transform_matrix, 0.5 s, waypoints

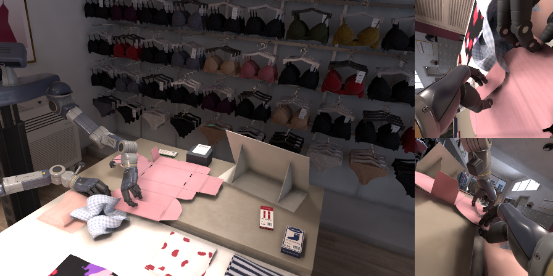R 595 -4 1, 63 27 -73, 76 -1 65, 7, tips 15 43 123, 23 62 125, 6 66 124, -10 43 57, -22 42 51. L 748 27 23, 50 13 -86, -24 97 0, 41, tips 15 -19 125, 24 -74 125, 6 -75 125, -9 -40 66, -21 -39 60. Base. Camera 1460 -783 820, -40 82 -41, 88 46 7
right matrix: -0.165 0.763 0.625 0.595 0.964 -0.011 0.267 -0.004 0.210 0.647 -0.733 0.001; gripper: 0.007; thumb: 0.015 0.043 0.123; index: 0.023 0.062 0.125; middle: 0.006 0.066 0.124; ring: -0.010 0.043 0.057; little: -0.022 0.042 0.051
left matrix: -0.832 -0.241 0.500 0.748 -0.205 0.971 0.127 0.027 -0.516 0.003 -0.857 0.023; gripper: 0.041; thumb: 0.015 -0.019 0.125; index: 0.024 -0.074 0.125; middle: 0.006 -0.075 0.125; ring: -0.009 -0.040 0.066; little: -0.021 -0.039 0.060
base: 0.000 0.000 0.000

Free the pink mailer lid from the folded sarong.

right matrix: -0.165 0.765 0.623 0.595 0.964 -0.010 0.267 -0.004 0.211 0.644 -0.735 0.001; gripper: 0.005; thumb: 0.015 0.044 0.122; index: 0.023 0.060 0.124; middle: 0.006 0.067 0.125; ring: -0.010 0.042 0.059; little: -0.021 0.041 0.054
left matrix: -0.810 -0.237 0.536 0.747 -0.306 0.951 -0.042 0.029 -0.500 -0.198 -0.843 0.008; gripper: 0.046; thumb: 0.015 -0.018 0.125; index: 0.025 -0.080 0.126; middle: 0.006 -0.076 0.126; little: -0.021 -0.039 0.059
